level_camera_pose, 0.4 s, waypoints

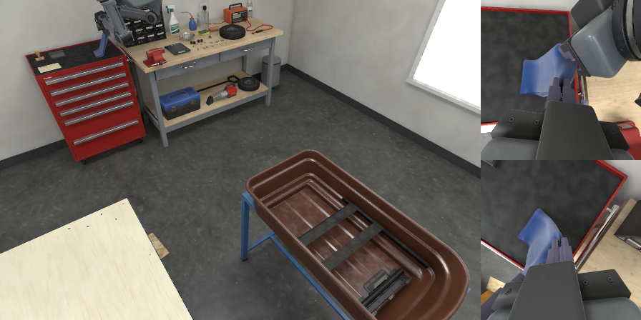R -1095 927 2566, -42 90 9, 22 0 98, 4. L -1066 906 2484, -25 75 60, 92 0 39, 8. Base. Camera 2049, 0 68 74, 100 0 0
R226732892458590509522500598004 L233726871475575560592500539008 B500500500

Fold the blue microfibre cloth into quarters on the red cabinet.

R229715895458590511524500597002 L235706874477575562594500535007
